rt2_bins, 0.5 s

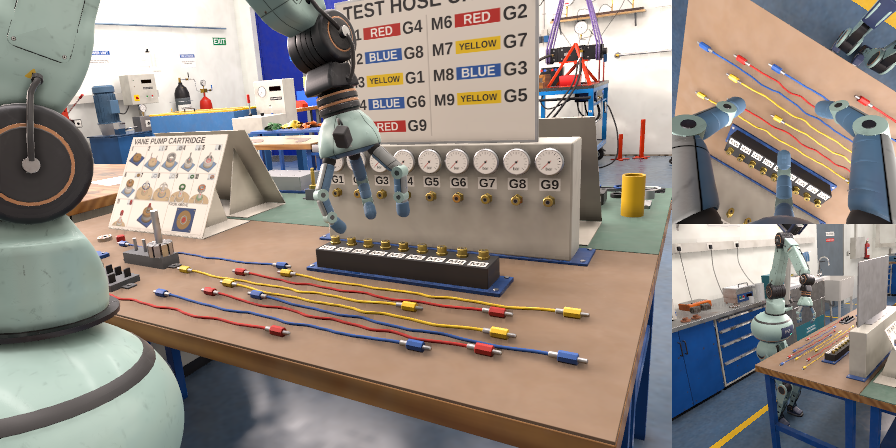R 346 -194 989, -1 -23 -97, 2 97 -23, 85, tips 0 -56 147, 41 24 146, -41 24 146. Base. Camera -315 -592 1179, 80 55 -25, 55 -83 -9

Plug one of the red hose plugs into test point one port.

0 129 60 66 100 129 125 180 128 142 121 115 120 119 141 120 119 128 128 128
